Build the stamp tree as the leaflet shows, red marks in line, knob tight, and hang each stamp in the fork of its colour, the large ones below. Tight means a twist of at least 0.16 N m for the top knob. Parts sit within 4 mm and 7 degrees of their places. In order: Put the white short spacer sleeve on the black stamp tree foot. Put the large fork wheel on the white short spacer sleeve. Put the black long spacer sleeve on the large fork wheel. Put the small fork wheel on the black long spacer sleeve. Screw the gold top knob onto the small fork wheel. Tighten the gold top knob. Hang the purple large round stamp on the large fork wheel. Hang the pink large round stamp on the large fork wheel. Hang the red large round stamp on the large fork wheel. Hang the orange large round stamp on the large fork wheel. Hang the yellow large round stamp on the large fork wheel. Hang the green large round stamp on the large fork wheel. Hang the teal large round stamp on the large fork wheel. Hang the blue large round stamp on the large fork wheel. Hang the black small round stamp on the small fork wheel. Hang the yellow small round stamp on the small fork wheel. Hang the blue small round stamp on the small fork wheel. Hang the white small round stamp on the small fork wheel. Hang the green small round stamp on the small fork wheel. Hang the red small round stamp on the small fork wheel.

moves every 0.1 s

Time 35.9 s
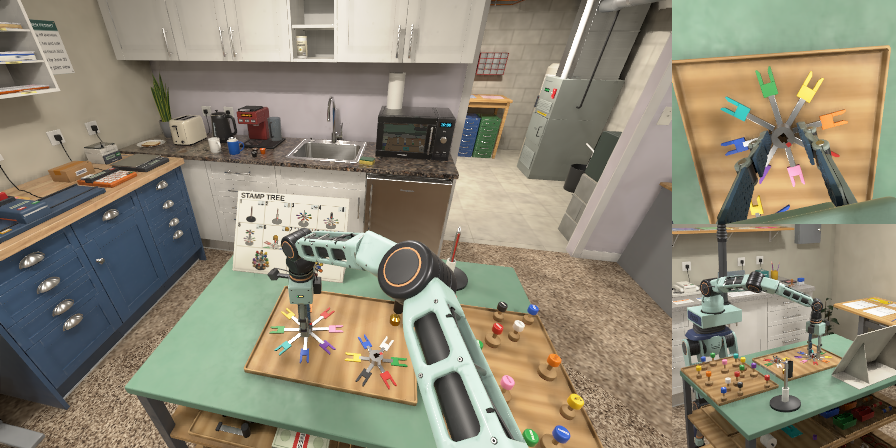C530 R476671400500600500500500600048e529573336 E511531

R501500498500500500478
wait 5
R500500500500500500504
hold
hold
hold
hold
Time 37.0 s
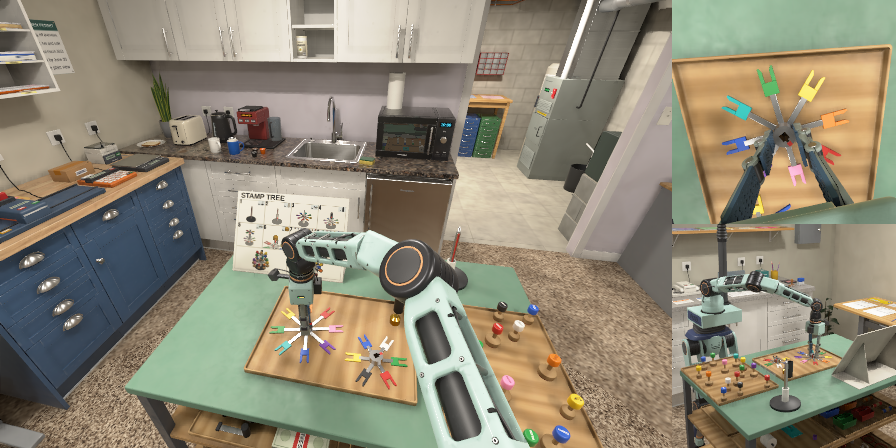C530 R477671400500600500500500600033e530572336 E511531

R500490500
R500479501
R501466501
R502459500500501500500e506482494
R507457498500503500500
